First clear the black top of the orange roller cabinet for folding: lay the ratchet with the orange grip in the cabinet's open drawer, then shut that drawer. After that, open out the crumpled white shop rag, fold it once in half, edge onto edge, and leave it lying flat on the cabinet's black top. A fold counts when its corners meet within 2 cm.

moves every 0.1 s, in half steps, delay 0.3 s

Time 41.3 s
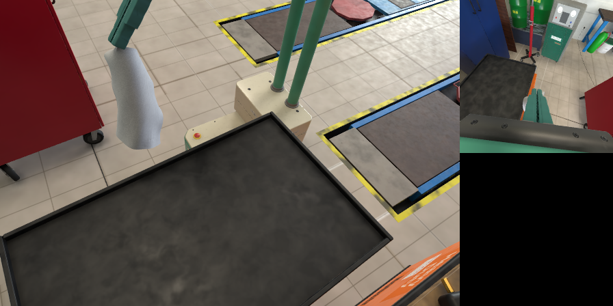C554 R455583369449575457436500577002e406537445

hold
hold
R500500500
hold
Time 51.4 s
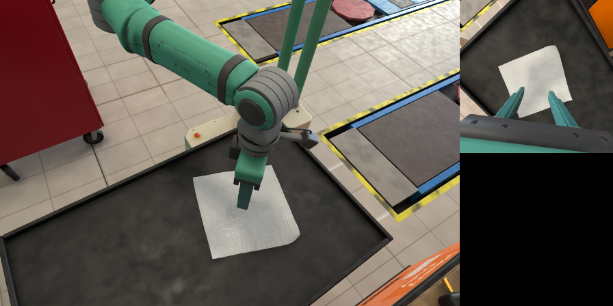C554 R518648331500600500488500401064e450579399

R496502500500486500500e498500500
R492500499
R492500499
hold
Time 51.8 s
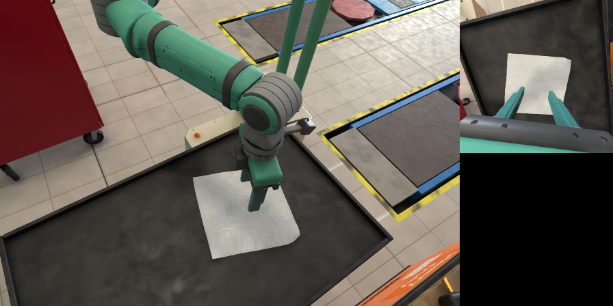C554 R521650331500600500523500403064e451580398

R498498500
hold
hold
R502498500
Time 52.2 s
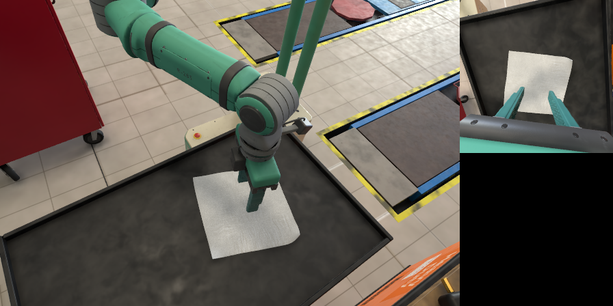C554 R519650330500600500523500403064e451580399

R504498502
hold
hold
R502500500
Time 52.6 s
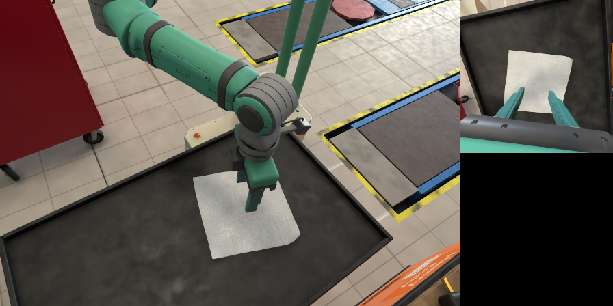C554 R519649330500600500523500403064e450580398

R502506500
R500518500
R500538502
R502560502
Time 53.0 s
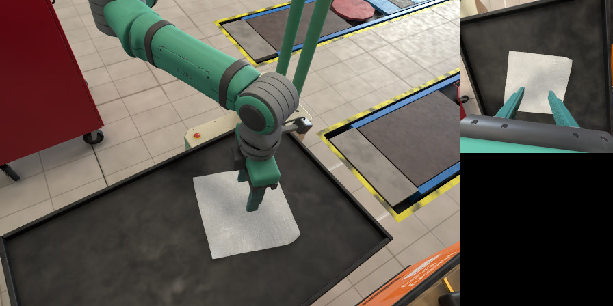C554 R519650330500600500523500403064e450580398

R504566500e502532498
R504554500
R506536501
R502524502
